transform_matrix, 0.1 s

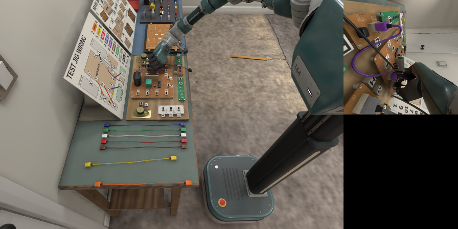R 539 -426 831, 77 5 -64, 3 99 12, 2, tips 13 36 124, 17 60 125, 7 45 63, -10 42 56, -22 42 51. Base. Camera 455 369 1550, -3 -57 -82, -100 3 1
matrix: -0.638 0.035 0.769 0.539 0.115 0.992 0.051 -0.426 -0.761 0.122 -0.637 0.831; gripper: 0.002; thumb: 0.013 0.036 0.124; index: 0.017 0.060 0.125; middle: 0.007 0.045 0.063; ring: -0.010 0.042 0.056; little: -0.022 0.042 0.051
base: 0.000 0.000 0.000

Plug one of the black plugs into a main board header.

matrix: -0.623 0.031 0.782 0.540 0.141 0.987 0.073 -0.426 -0.770 0.156 -0.619 0.830; gripper: 0.000; thumb: 0.018 0.060 0.113; index: 0.020 0.037 0.115; ring: -0.010 0.042 0.057
